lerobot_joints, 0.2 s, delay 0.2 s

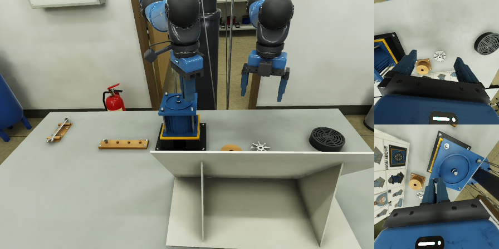R joints -22 17 89 0 -106 -98, 506 -46 197, 0 -1 -100, -87 -50 0, 9. L joints -7 5 101 0 -105 -13, 460 171 169, 0 0 -100, 34 94 0, 94. Torso joints 840. Camera 1042 -4 525, -78 -7 -63, -5 100 -6
{"right_j1.pos": -21.8, "right_j2.pos": 17.4, "right_j3.pos": 88.6, "right_j4.pos": -0.3, "right_j5.pos": -106.0, "right_j6.pos": -98.1, "right_grip.pos": 10, "left_j1.pos": -6.7, "left_j2.pos": 4.6, "left_j3.pos": 100.5, "left_j4.pos": 0.0, "left_j5.pos": -105.1, "left_j6.pos": -13.0, "left_grip.pos": 100, "t1.pos": 840.1}

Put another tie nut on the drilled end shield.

{"right_j1.pos": -23.6, "right_j2.pos": 17.9, "right_j3.pos": 84.7, "right_j4.pos": -0.2, "right_j5.pos": -102.7, "right_j6.pos": -103.6, "right_grip.pos": 7, "left_j1.pos": -6.7, "left_j2.pos": 4.6, "left_j3.pos": 100.5, "left_j4.pos": 0.0, "left_j5.pos": -105.1, "left_j6.pos": -13.0, "left_grip.pos": 100, "t1.pos": 840.2}
